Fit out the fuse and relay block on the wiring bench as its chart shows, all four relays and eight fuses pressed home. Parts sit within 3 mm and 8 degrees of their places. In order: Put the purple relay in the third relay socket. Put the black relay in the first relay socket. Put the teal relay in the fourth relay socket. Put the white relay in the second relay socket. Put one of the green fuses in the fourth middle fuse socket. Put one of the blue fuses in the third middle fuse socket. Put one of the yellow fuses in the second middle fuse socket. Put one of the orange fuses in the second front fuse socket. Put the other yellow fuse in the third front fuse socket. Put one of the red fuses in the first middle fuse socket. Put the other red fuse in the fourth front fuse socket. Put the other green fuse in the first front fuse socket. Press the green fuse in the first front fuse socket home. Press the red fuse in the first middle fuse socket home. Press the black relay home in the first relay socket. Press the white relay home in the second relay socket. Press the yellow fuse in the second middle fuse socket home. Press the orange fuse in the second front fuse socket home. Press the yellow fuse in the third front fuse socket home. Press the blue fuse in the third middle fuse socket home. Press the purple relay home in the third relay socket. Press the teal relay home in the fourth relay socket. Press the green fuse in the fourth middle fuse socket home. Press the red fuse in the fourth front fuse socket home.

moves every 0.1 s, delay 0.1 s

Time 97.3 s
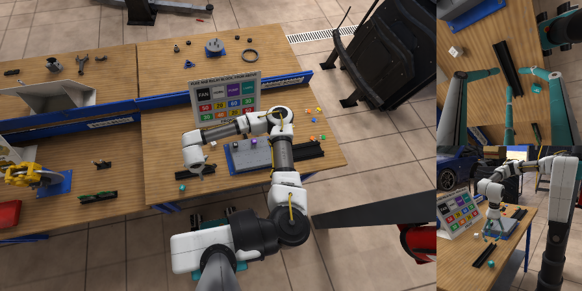C566 R475763328497599514441510420050t500469699i527516699m473516700e561673349

R446516455505477497500
R454518461504480497500
R468519472503486498500
R480517484
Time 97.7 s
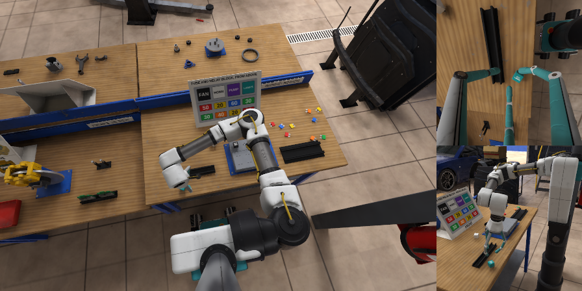C566 R459767314497598519464516408050t500469699i527516699m473516700e536676348

R490512492
hold
hold
hold
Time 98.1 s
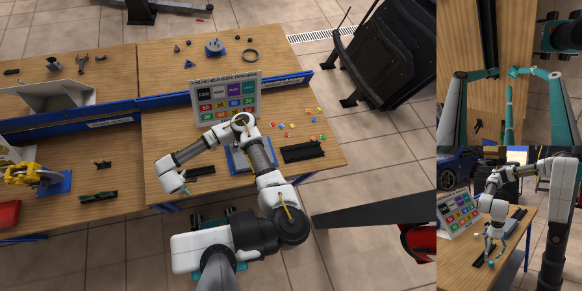C566 R455771312496598520468517407050t500469699i527516699m473516700e529679346

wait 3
R500502495500502500500
R501505491500504501500
R501508492
R501511497
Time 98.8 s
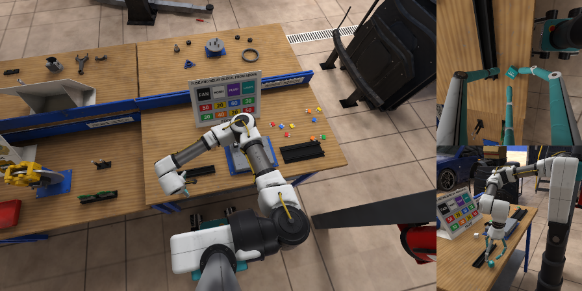C566 R455772310496598519466517408050t500469699i527516699m473516700e529680346

R500515501
R499517501
R499516500
R498513499t500502500i499499500m502498500
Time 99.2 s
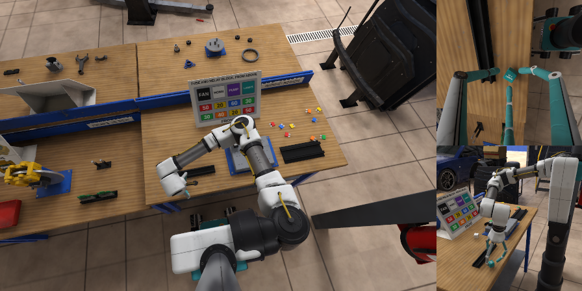C566 R456777311496598519465517408050t500469699i527516699m473516700e529683345

R499509499t500508500i494496500m507496500
R499506499t500512500i491494500m510494500
Rt500510500i491495500m509495500
R500502499i497498500m505497500
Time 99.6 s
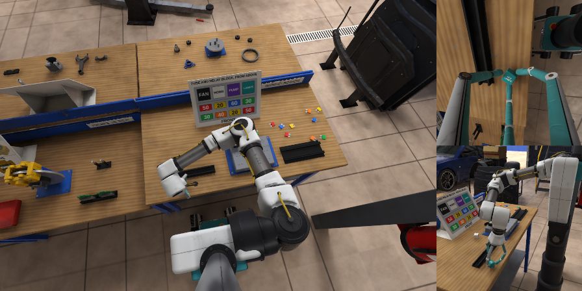C566 R455781311496598519465517408031t500479699i520511699m481511700e529685345

Rt500501499i497499499m504498498
R500501500t500506497i491496497m509495496e500497500
R500499500t500510496i485493495m515492494
R499495500t500510497i485492495m516492495
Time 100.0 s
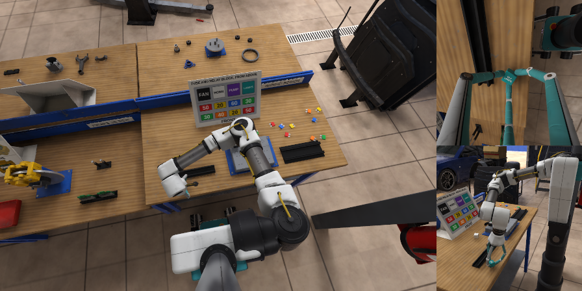C566 R456781311496598520465517408027t500482698i519510699m482509699e529686345

R499490499i485492495
R499484499m516493495
R499479499
R499478499
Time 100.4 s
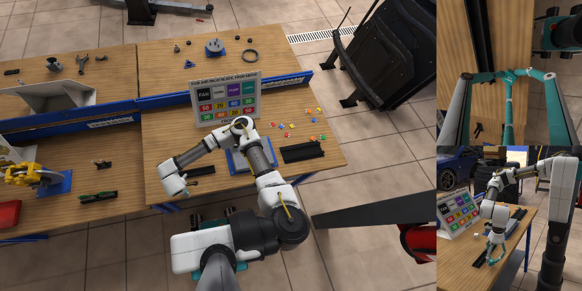C566 R456778311496598520465517408025t500483698i519510699m483509699e529684345

R499483499
hold
Rt500508498i484494495
hold
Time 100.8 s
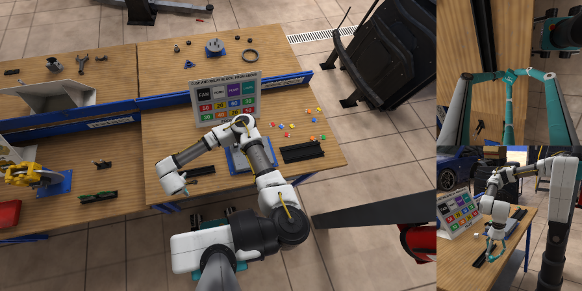C566 R456774311496598520465517408025t500483698i519509699m483510699e530681346

R499499499
hold
R500494500500499500500
R503484501500497499500
R511473505499491498500
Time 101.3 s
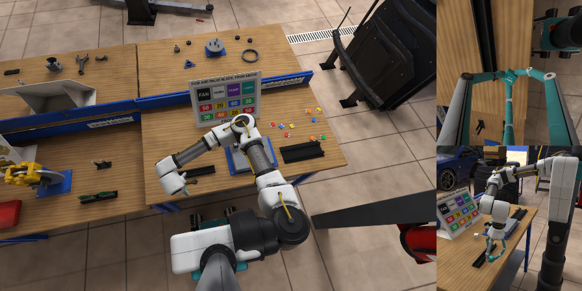C566 R456773311496598519465517408025t500483698i519510699m483510699e530681346

R523464512498484497500
R536462521497477497500
R547464528497472497500t500507498i483494495m516493495e568460512
R555470533497469497500e579462506
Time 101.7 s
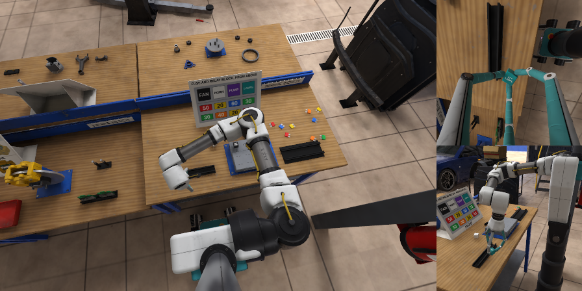C566 R462763315495598517479516403025t500484698i519510699m483510699e539673349

R560476536497468497500
R562481537497468497500
R563484538497467497500
R563486538497467498500
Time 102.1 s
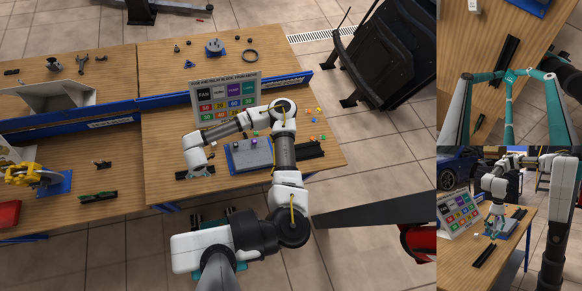C566 R481755326493599512515513402025t500484698i518510699m483510699e565662350

R562488538498467498500
R563490537498467499500i483495495m517494495e578489465
R564492537498467499500
R565495537498467500500
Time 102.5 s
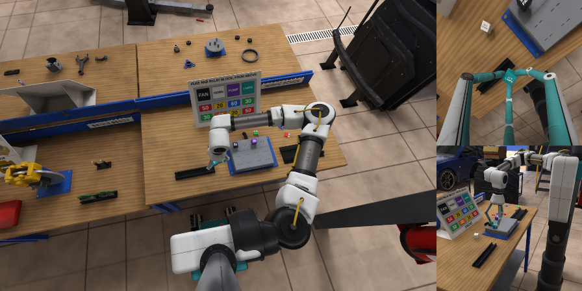C566 R501751338492599506550509414025t500484698i518510699m483510699e593657341

R565497537498467500500
R564499537499466501500
R564501538499466501500t500506499i483494494m518494494
R564504539499466502500
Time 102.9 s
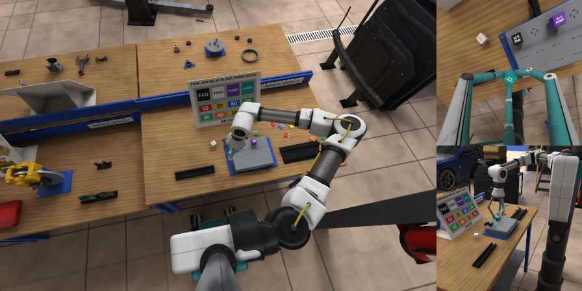C566 R522751351490599500578508438025t500484698i518511699m482510699e612657328

R564506540499467502500
R563509539500467503500e522505476
R563511539500467503500e516505481
R560515537500468504500e510506488
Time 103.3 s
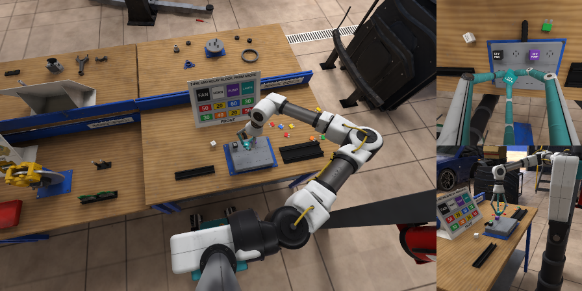C566 R543753364488599494595509471025t500484698i518511699m482510699e622659318

R556520534500469504500
R546525527500474504500
R533527518501481503500t500505498m519495494
R520525510501488501500
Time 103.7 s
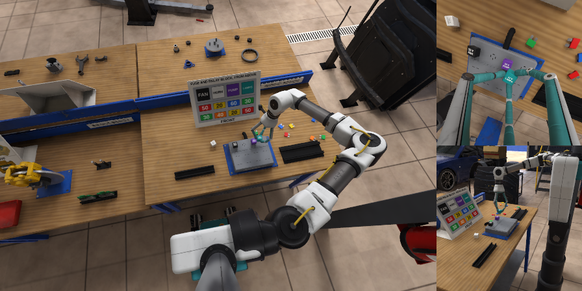C566 R562758375486598489599514505025t500484698i518511698m482510699e624661315

R509520504
R503513501t500505499m518495494
R500508499
R499504498
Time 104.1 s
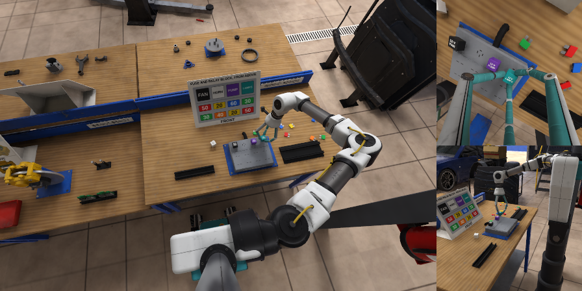C566 R567766378486598488598516515025t500484698i518511699m483510699e623664316

hold
R499500498
hold
Rt500504499
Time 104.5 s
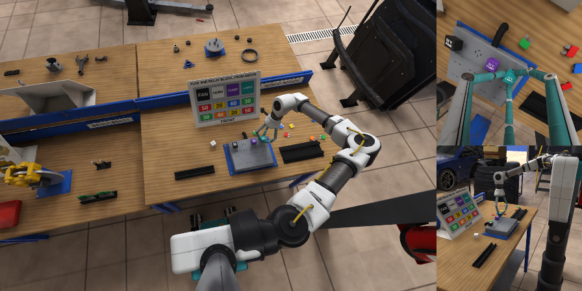C566 R567768378486598488598515515025t500484698i518511699m483510699e623664316

Rm519495494
hold
hold
R498499498500500501500i482495495
R497500498
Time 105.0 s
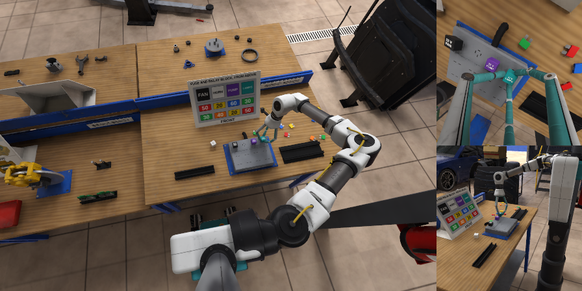C566 R567768378486598488598515515025t500484698i518510699m483510699e623664316

R497502498m518495494
R498504499i482495494
R498505499m519495494
R499506499
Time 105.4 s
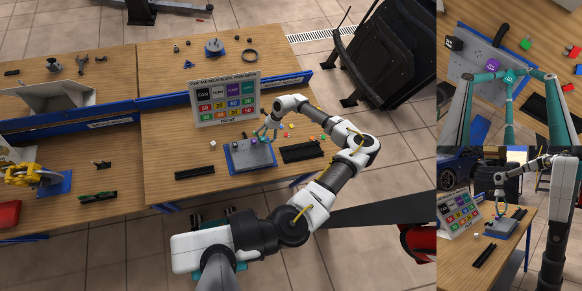C566 R566769378485598488597516515025t500484698i518511699m483510699e623665316

R499505498m518496494
R500505498i483496495
R500505499t500504499
hold
hold
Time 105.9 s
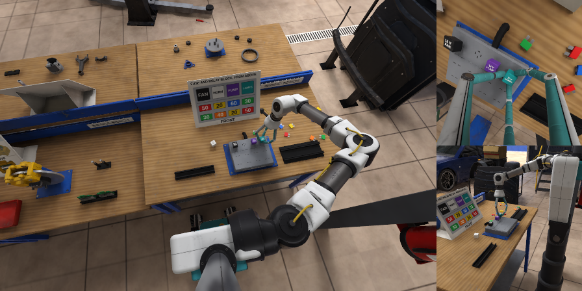C566 R566770378485598488597516515025t500484698i517510698m482510698e623665317

hold
R500499498m519497495
R500495498
R501494499
R501495499
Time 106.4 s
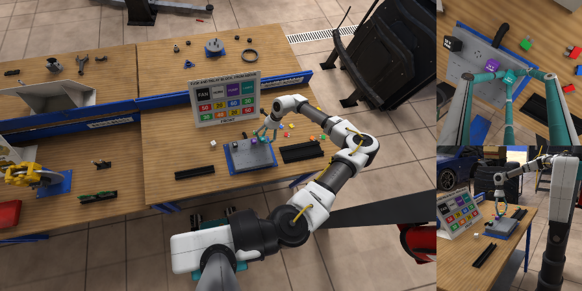C566 R566769378486598488598516515025t500484698i518510698m482510698e623665317

R501498499
R500502499t500503499
R500504499
R500505499
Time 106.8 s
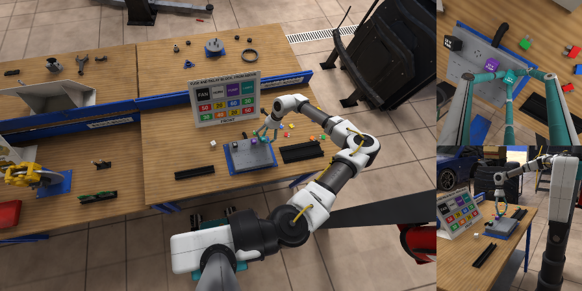C566 R567769378485598488598516515025t500484698i518510698m482511699e623665316

R500504498
Ri483497495
hold
hold
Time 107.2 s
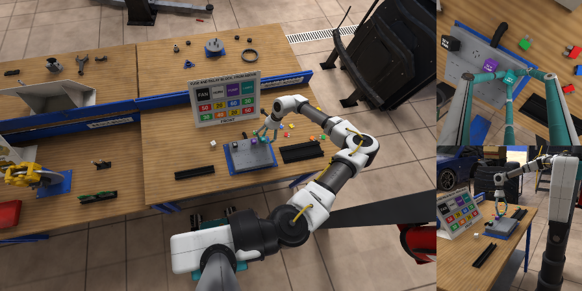C566 R567770378485598488597516515025t500484698i518510698m482511699e622666317

Rt500501500i491498498m510498498
Rt500499500i500500501m500500501
Ri501500500m499501500
Rt500498500i501501500m499501500
Rt500498500i501502499m499501499
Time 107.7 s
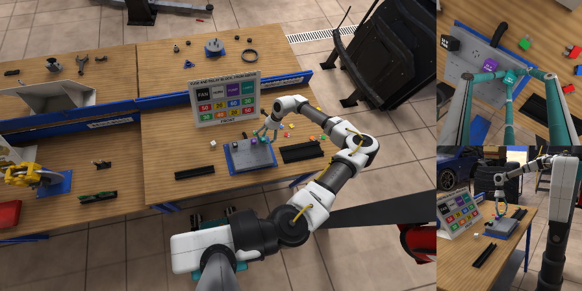C566 R567771378485598488597516515028t500483698i520510699m481511699e622666317

Rt500497500i502502500m498501500
R499499499t500490500i507505500m494504500
Rt500490501i506504501m495503501
hold
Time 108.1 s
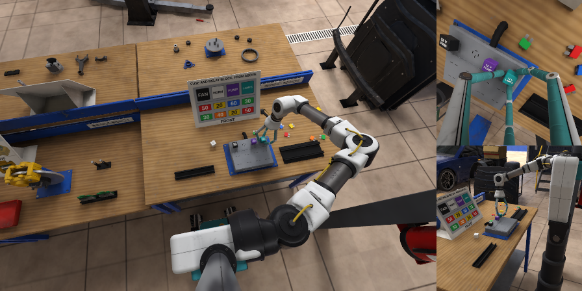C566 R567771378486598488597516515037t500478698i523513698m478513699e622666316

Ri500500501m499500500
R499498498t500499500m499500500
R499497498
R499495498
R499493498
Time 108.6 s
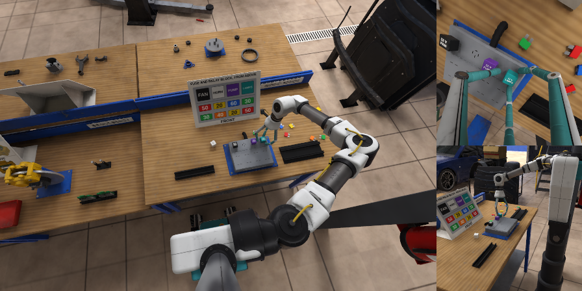C566 R567771378485598488597516515046t500471699i526515700m474515700e622666316

R499489498
R500485499t500499501
R500481499
R500478499
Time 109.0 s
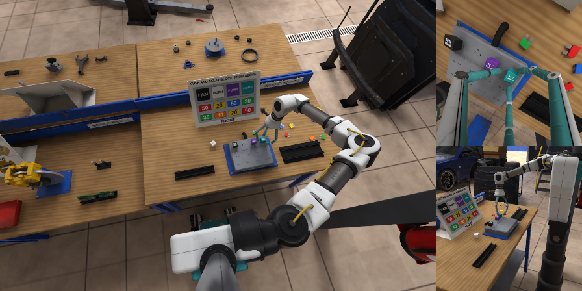C566 R567768378486598488597516515047t500470700i526515700m474515700e623665316

R492478498500502499500t500499500i501501500m498501500
R478482498501506498500e496491506
R461487498502513497500
R448492497503521496500
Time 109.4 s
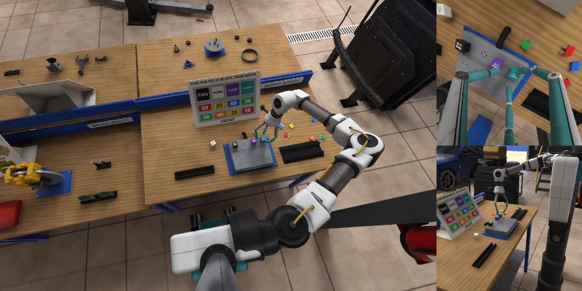C566 R565762378486598489598516513049t500469700i527515700m473516700e623663316

R439495496503528496500
R434497495504533496500
R429499495505535496500
R427501496506535497500
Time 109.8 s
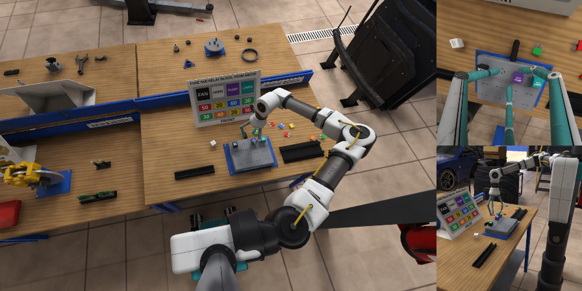C566 R544759377489599497598510481050t500469700i527516700m473516700e617660322

R427504496506536498500
R428506495507536499500e453499534
R428509495507536500500e448500534
R428512496507536501500
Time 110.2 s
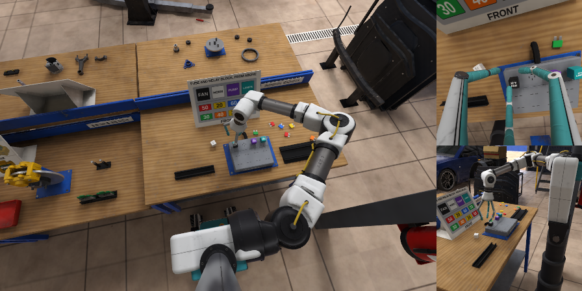C566 R521762377493599508583510445050t500469700i527516700m473516700e604660333

R433516497507534502500
R442518497507530502500
R456519498506523502500
R471519498504515502500
